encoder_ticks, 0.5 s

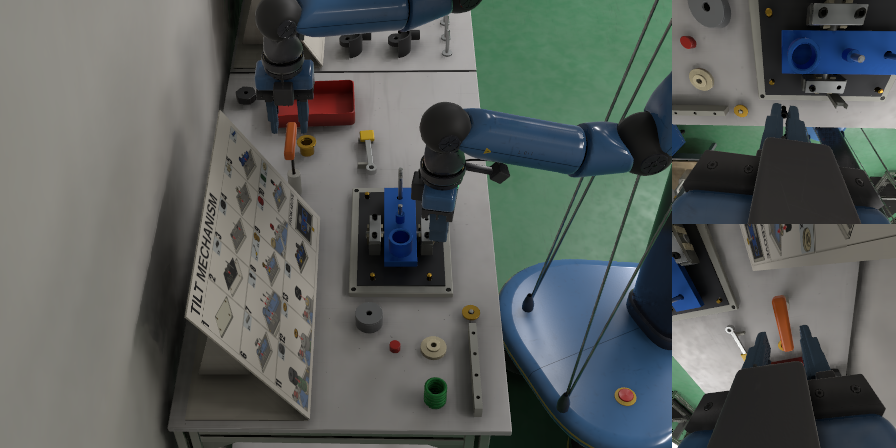R joints 1 46 56 0 -102 -66, 685 -226 169, 0 0 -100, 90 -43 0, 40. L joints -18 22 87 0 -109 -17, 540 66 114, 0 1 -100, -58 -81 -1, 9. Torso joints 774. Base. Camera 1071 986 1286, -24 -63 -74, -92 40 -4
2060,2570,2687,2050,889,1299,40,1841,2301,3040,2043,805,1850,9,774,0,0,2048

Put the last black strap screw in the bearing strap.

2060,2569,2687,2050,889,1299,40,1732,2319,2955,2046,869,2237,0,774,0,0,2048
